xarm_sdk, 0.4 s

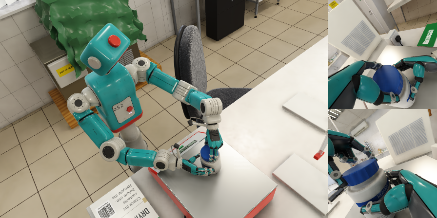R 484 110 181, 22 97 -14, 98 -22 1, 63, tips 13 -5 82, 14 76 79, 3 64 82, -8 62 81, -18 68 68. L 485 120 231, -9 -22 -97, -93 38 0, 54, tips 8 -1 82, 16 -64 83, 4 -64 83, -6 -28 37, -14 -28 34. Camera 869 -205 1001, -62 31 -72, 58 80 -16
right.set_servo_cartesian([484.4, 109.6, 180.6, 176.7, -81.9, 80.5])
right.set_gripper_position(850)
right.move_thumb(13.3, -4.7, 81.7)
right.move_index(14.4, 76.4, 79.1)
right.move_middle(2.8, 64.5, 82.2)
right.move_ring(-8.1, 62.0, 80.7)
right.move_little(-18.3, 68.3, 67.8)
left.set_servo_cartesian([485.0, 119.9, 231.5, 179.9, -13.8, -112.1])
left.set_gripper_position(720)
left.move_thumb(8.1, -0.8, 82.4)
left.move_index(15.8, -64.4, 83.1)
left.move_middle(4.1, -64.3, 82.7)
left.move_ring(-6.2, -28.1, 36.7)
left.move_little(-14.3, -27.8, 33.5)

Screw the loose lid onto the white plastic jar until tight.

right.set_servo_cartesian([483.5, 110.6, 180.5, 178.4, -82.0, 79.4])
right.set_gripper_position(612)
right.move_thumb(12.5, 5.9, 82.5)
right.move_index(14.6, 77.4, 78.5)
right.move_middle(2.2, 54.2, 83.1)
right.move_ring(-8.5, 55.9, 80.6)
right.move_little(-18.4, 69.5, 67.7)
left.set_servo_cartesian([484.0, 118.7, 231.1, 179.8, -13.9, -112.7])
left.set_gripper_position(505)
left.move_thumb(5.5, -35.9, 76.2)
left.move_index(13.4, -46.8, 84.0)
left.move_middle(5.9, -41.9, 79.6)
left.move_ring(-6.2, -28.2, 36.6)
left.move_little(-14.1, -27.9, 33.5)
